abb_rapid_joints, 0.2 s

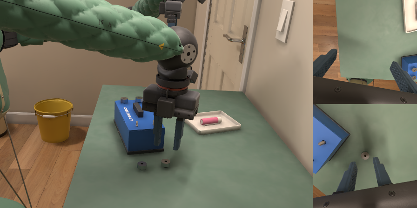R joints -47 134 44 101 116 -73 -38, 785 -330 64, 0 1 -100, 98 -21 0, 33. L joints 94 32 -66 99 -83 115 -111, 751 95 208, 0 0 -100, 0 -100 0, 110. Torso joints 455. Camera 811 -984 416, -8 92 -38, 99 11 7
T_ROB_R: MoveAbsJ [-47.3,134.2,43.9,100.9,116.4,-73.2,-38.1], vmax, fine, tool0;
T_ROB_R: g_MoveTo 33.5;
T_ROB_L: MoveAbsJ [94.1,32.2,-65.7,98.6,-82.5,115.4,-111.2], vmax, fine, tool0;
T_ROB_L: g_MoveTo 110.0;
Set_torso [455.2];

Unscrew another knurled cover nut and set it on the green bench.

T_ROB_R: MoveAbsJ [-45.2,135.3,43.0,100.9,118.1,-74.0,-28.8], vmax, fine, tool0;
